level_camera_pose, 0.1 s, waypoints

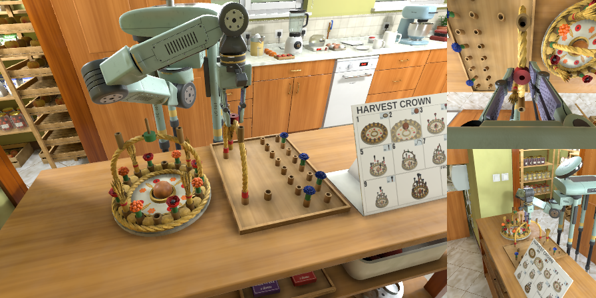R 18 293 623, 0 100 0, -97 0 -23, 27. Base. Camera 522, -2 54 84, 100 4 0
R505573406500600500403500477027 B500500500

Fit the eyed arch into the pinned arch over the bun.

R505570406500600500403500478018
